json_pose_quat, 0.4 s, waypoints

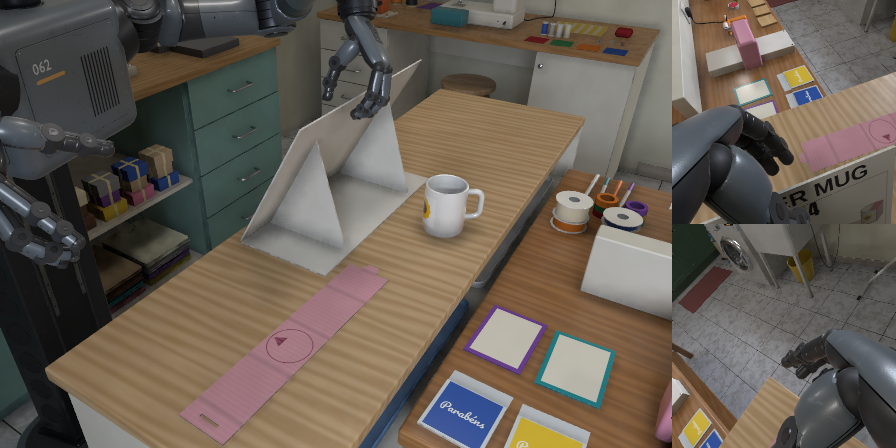R 448 -348 333, 68 47 -56, 25 -87 -42, 96, tips 17 -13 122, 29 106 124, 6 107 125, -18 107 121. L 553 130 272, -38 -34 -86, -92 20 32, 44, tips 17 -16 124, 26 -77 125, 6 -77 124, -15 -76 121. Camera 855 -725 616, -29 79 -54, 94 35 0
{"right": {"position": [0.448, -0.348, 0.333], "rotation": [0.253, -0.882, -0.030, -0.396], "gripper": 0.096, "thumb": [0.017, -0.013, 0.122], "index": [0.029, 0.106, 0.124], "middle": [0.006, 0.107, 0.125], "ring": [-0.018, 0.107, 0.121]}, "left": {"position": [0.553, 0.130, 0.272], "rotation": [0.261, 0.631, -0.731, 0.004], "gripper": 0.044, "thumb": [0.017, -0.016, 0.124], "index": [0.026, -0.077, 0.125], "middle": [0.006, -0.077, 0.124], "ring": [-0.015, -0.076, 0.121]}}

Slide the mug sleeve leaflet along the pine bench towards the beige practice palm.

{"right": {"position": [0.448, -0.347, 0.333]}, "left": {"position": [0.541, 0.131, 0.249], "gripper": 0.034, "thumb": [0.016, -0.021, 0.124], "index": [0.026, -0.072, 0.125], "middle": [0.006, -0.072, 0.125], "ring": [-0.015, -0.071, 0.121]}}
